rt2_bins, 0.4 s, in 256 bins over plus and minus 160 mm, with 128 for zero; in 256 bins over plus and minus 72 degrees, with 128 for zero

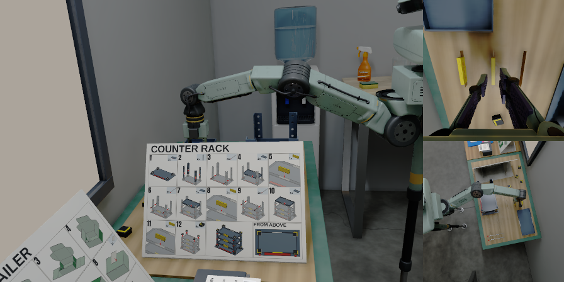R 887 -29 84, 0 -1 -100, -100 0 0, 24. Base. Camera 552 1264 627, 20 -92 -33, -98 -19 -7

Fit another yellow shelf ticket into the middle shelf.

0 128 128 122 129 128 128 215 128 128 128
